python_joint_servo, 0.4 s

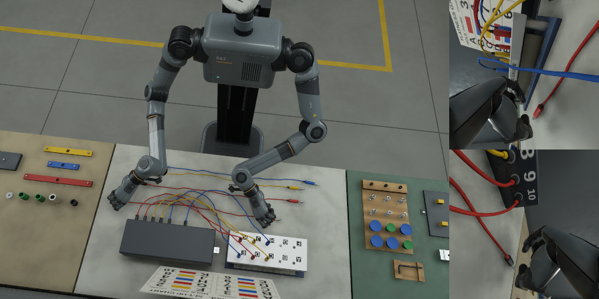R joints 7 27 -16 85 -35 -62 31, 593 -445 40, 4 -72 -69, 97 -13 20, 13, tips 17 26 108, 26 67 109, 6 43 75, -13 40 66. L joints 35 30 -66 85 -15 -99 61, 585 202 39, 3 72 -70, -97 -16 -20, 13, tips 17 -26 107, 26 -67 109, 6 -44 75, -13 -40 67. Torso joints 730. Base. Camera 965 22 1394, -44 -3 -90, -12 99 3
right.servo_j([0.129, 0.479, -0.286, 1.481, -0.608, -1.075, 0.545])
right.gripper.move(0.013)
right.move_thumb(0.017, 0.026, 0.108)
right.move_index(0.026, 0.067, 0.109)
right.move_middle(0.006, 0.043, 0.075)
right.move_ring(-0.013, 0.040, 0.066)
left.servo_j([0.617, 0.516, -1.151, 1.485, -0.260, -1.724, 1.060])
left.gripper.move(0.013)
left.move_thumb(0.017, -0.026, 0.107)
left.move_index(0.026, -0.067, 0.109)
left.move_middle(0.006, -0.044, 0.075)
left.move_ring(-0.013, -0.040, 0.067)
torso.move(0.730)
base.move(0.000, 0.000, 0.000)

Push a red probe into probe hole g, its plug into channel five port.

right.servo_j([0.110, 0.481, -0.301, 1.454, -0.628, -1.020, 0.576])
right.move_index(0.026, 0.067, 0.108)
right.move_middle(0.006, 0.044, 0.074)
right.move_ring(-0.013, 0.040, 0.067)
left.servo_j([0.619, 0.508, -1.185, 1.439, -0.251, -1.696, 1.103])
left.gripper.move(0.012)
left.move_index(0.026, -0.066, 0.109)
left.move_middle(0.006, -0.044, 0.074)
